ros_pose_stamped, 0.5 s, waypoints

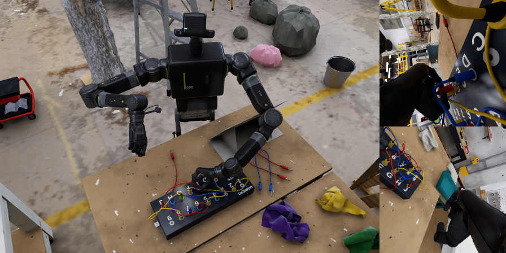R 435 -307 334, 15 -39 -91, 94 35 0, 17, tips 17 25 107, 17 70 108, 6 43 75, -10 40 67, -22 39 60. L 510 -53 106, 52 -62 -58, 77 64 1, 3, tips 17 -33 107, 18 -58 109, 6 -45 62, -10 -43 56, -22 -42 51. Base. Camera 1167 -92 1365, -64 2 -77, 7 100 -3
right_pose: {position: {x: 0.4348, y: -0.3069, z: 0.3342}, orientation: {x: 0.557, y: 0.802, z: -0.122, w: 0.178}}
right_gripper: {position: 0.0166}
right_thumb: {thumb_x: 0.0166, thumb_y: 0.0248, thumb_z: 0.1068}
right_index: {index_x: 0.0169, index_y: 0.0696, index_z: 0.1076}
right_middle: {middle_x: 0.0057, middle_y: 0.0433, middle_z: 0.0746}
right_ring: {ring_x: -0.0102, ring_y: 0.0404, ring_z: 0.0665}
right_little: {little_x: -0.0216, little_y: 0.0386, little_z: 0.0597}
left_pose: {position: {x: 0.5105, y: -0.0528, z: 0.1064}, orientation: {x: 0.383, y: 0.804, z: -0.189, w: 0.415}}
left_gripper: {position: 0.0033}
left_thumb: {thumb_x: 0.0172, thumb_y: -0.0331, thumb_z: 0.1067}
left_index: {index_x: 0.0185, index_y: -0.0579, index_z: 0.1086}
left_middle: {middle_x: 0.0064, middle_y: -0.0451, middle_z: 0.0625}
left_ring: {ring_x: -0.0101, ring_y: -0.0426, ring_z: 0.0558}
left_little: {little_x: -0.0217, little_y: -0.0416, little_z: 0.0507}
base: {forward: 0.0000, left: 0.0000, turn_left: 0.000}

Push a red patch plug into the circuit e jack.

right_pose: {position: {x: 0.4347, y: -0.3069, z: 0.3344}, orientation: {x: 0.557, y: 0.802, z: -0.123, w: 0.179}}
right_gripper: {position: 0.0168}
right_index: {index_x: 0.0166, index_y: 0.0695, index_z: 0.1076}
right_middle: {middle_x: 0.0057, middle_y: 0.0433, middle_z: 0.0747}
right_ring: {ring_x: -0.0103, ring_y: 0.0404, ring_z: 0.0661}
right_little: {little_x: -0.0211, little_y: 0.0391, little_z: 0.0594}
left_pose: {position: {x: 0.5068, y: -0.0494, z: 0.1057}, orientation: {x: 0.382, y: 0.804, z: -0.189, w: 0.415}}
left_gripper: {position: 0.0000}
left_thumb: {thumb_x: 0.0193, thumb_y: -0.0492, thumb_z: 0.0973}
left_index: {index_x: 0.0218, index_y: -0.0415, index_z: 0.0985}
left_middle: {middle_x: 0.0064, middle_y: -0.0452, middle_z: 0.0623}
left_ring: {ring_x: -0.0102, ring_y: -0.0427, ring_z: 0.0557}
left_little: {little_x: -0.0210, little_y: -0.0407, little_z: 0.0515}
